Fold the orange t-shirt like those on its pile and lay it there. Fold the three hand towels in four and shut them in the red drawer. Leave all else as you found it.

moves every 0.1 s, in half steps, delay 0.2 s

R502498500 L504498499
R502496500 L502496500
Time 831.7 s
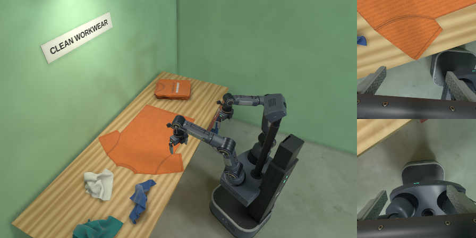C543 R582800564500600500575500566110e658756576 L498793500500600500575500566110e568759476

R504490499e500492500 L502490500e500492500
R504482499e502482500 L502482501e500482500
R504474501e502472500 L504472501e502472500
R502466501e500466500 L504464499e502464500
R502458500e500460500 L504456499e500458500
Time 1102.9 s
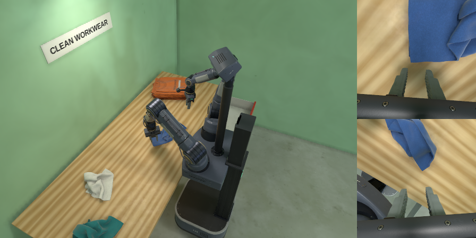C543 R514781592492600499477499597033e575679559 L451828547507600503597493524032e467708501

R495510505502490500500e492500525 L502500501501530506500
R495512505502488500500 L502500501503530505500
R497512505502488500500 L502500500503530505503
R499512504502490500500 L502498500501530504500
R500514506501490498500 L502498501501530504500
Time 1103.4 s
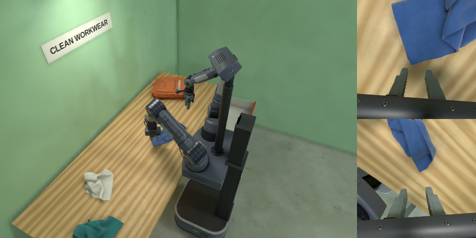C543 R513784594492600500468498595033e574679565 L452828548504600504600497497032e466708500

R499518504503490497500 L502498501503530505500
R497518505504490499500 L502500501503530505495
R499520502502490500500 L502500500501530506500
R499522502502490500500 L502500500501530504500
R500524502502490500500 L502500500501530504505
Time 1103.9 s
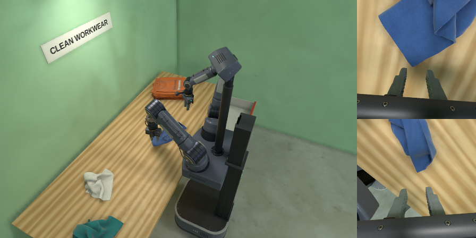C543 R512788595494600501459496591033e574681576 L452828549500600505596501471035e466708499

R499524502502488500500 L502498500503530503500
R497526503502488500500 L502498501503530505500
R497528503502490500500 L500500500503530505500
R499530502504490499500 L500500500501530506500
R500532500504490499500 L502500500501530504500
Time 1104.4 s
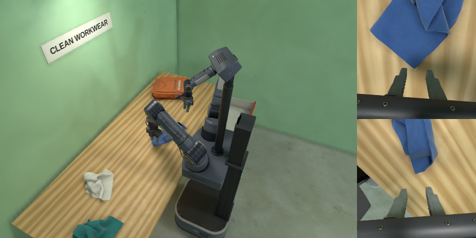C543 R511794596494600502450496587033e577689597 L452828549498600507584505446030e465709497

R500532500502490500500 L502500501501530504500
R500532500502490500503e485532545 L502500500503530503500
R500534500502490500500 L502500500503530505503
R500536500502490500500 L501500498503530505500
R500538500502490500500 L500500500501530506500
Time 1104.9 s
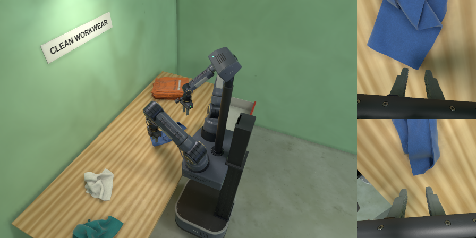C543 R510803597495600503443495582033e573696610 L452829550496600509566509426030e463710496

R502538500504488499503 L500500498501530506500
R502540500504488499496 L502500500501530504495
R502544500502490500500 L501502498503528503500
R501556498 L500510500502516501500
R501568498500498502506e461562547 L501518498500506502505
